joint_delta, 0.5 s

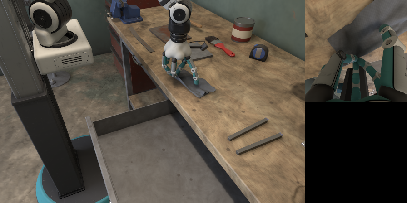R joints 33 24 116 3 42 131, 453 -246 187, -1 5 -100, -97 -24 0, 1, tips 0 -7 141, 89 -29 145, 6 7 142, -6 7 142, -89 -29 145. Torso joints 695. Camera 67 -951 702, 29 72 -63, 92 -39 -3

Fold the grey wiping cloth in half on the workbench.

R556515437621612403499t500504497i501500500m496496497r504495497l500500500
